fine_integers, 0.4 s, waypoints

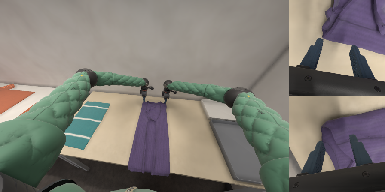R 930 -110 95, 0 0 -100, -100 -5 0, 46. L 930 115 96, 0 0 -100, -100 -4 0, 50. Base. Camera 154 11 822, 74 10 -66, 13 -99 0
92982,-11026,9483,-22766,21647,79,4607,93030,11537,9572,22666,-21694,-26,4983,0,0,0

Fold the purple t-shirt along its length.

95201,-10908,9209,-22305,22132,-56,5107,95322,11480,9230,22128,-22243,2,5038,15,-1,-1
